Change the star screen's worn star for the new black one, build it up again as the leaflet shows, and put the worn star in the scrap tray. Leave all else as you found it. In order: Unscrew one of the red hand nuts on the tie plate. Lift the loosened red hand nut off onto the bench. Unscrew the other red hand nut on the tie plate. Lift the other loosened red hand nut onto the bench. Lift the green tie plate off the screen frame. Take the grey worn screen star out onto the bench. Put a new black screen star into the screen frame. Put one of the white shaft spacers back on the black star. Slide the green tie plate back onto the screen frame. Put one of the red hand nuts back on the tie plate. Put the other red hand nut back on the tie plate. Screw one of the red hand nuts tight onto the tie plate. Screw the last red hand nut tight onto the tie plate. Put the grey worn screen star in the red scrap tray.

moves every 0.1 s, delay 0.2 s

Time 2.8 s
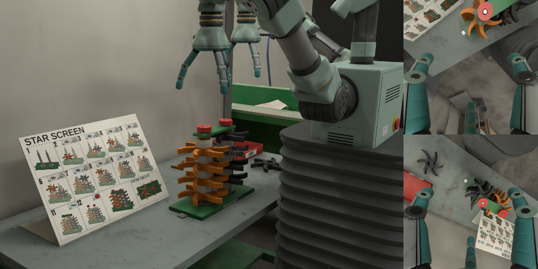C514 R537534601500600500439500421142t500418647i571541647m429541647e585494649 L507537531500600500560500580142t500582647i571459647m429459647e532481465

L494495484503493502500
L493495481503491502500
L492494478504490502500e510510482
L491495475505489501500e511512480
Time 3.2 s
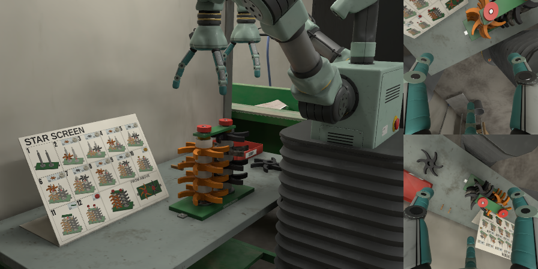C514 R537534601500600500439500421142t500418647i571541647m429541647e584494649 L505536527499600503556498583142t500582647i571459647m429459647e533483462

L490495472505488501500
L490497469506487501500
L490499467506486501500
L489501466507485500500
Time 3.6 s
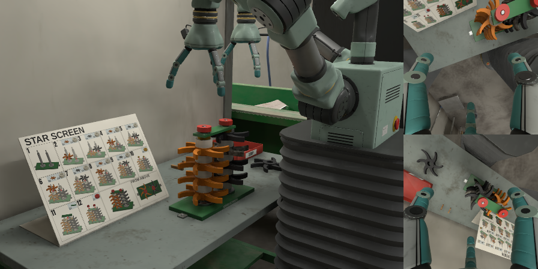C514 R537534601500600500439500421142t500418647i571541647m429541647e585494649 L501535520497600508545494589142t500582647i571459647m429459647e537487455

L489504466508485500500
L489507466508485499500
L490510467509485498500e504536476
L490512469509486497500e501539478
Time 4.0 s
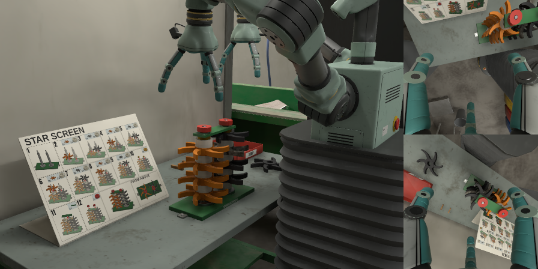C514 R537534601500600500439500421142t500418647i571541647m429541647e585494649 L497536508495598517529485595142t500582647i571459647m429459647e541498444

L490515472509486496500e497542480
L488518475509487496500e495542483
L488521479508488495500e492542487
L488523484508489494500e489543490
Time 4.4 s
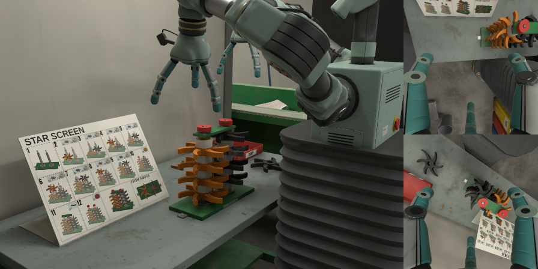C514 R537534601500600500439500421142t500418647i571541647m429541647e585494649 L493541499495596527513474596142t500582647i571459647m429459647e541511437

L487523489507490494500e485543494
L487523494507492493500e482540498
L486522499506493494500e478540502
L485522504505494494500e477536505
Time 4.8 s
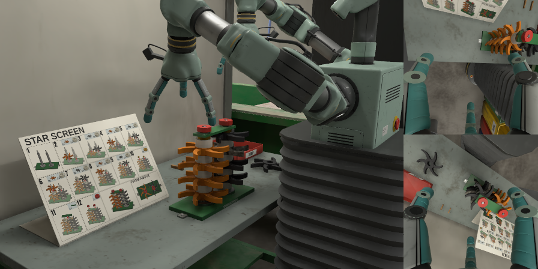C514 R537534601500600500439500421142t500418647i571541647m429541647e585494649 L489547495498594534501466594142t500582647i571459647m429459647e539521434

L484519509504495494500e474531509
L484517513503496494500e472527512
L484513516502497494500e469522516
L484510519500497495500e469519517
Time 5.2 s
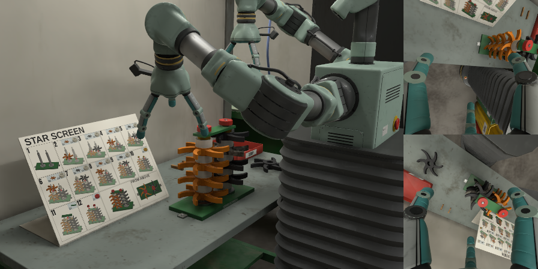C514 R537534601500600500439500421142t500418647i571541647m429541647e585494649 L484554496502592540493460592142t500582647i571459647m429459647e533533435

L484506521499498496500e469513519
L485502522498498497500e470507521
L486499523496500498500
L487499525494502498500
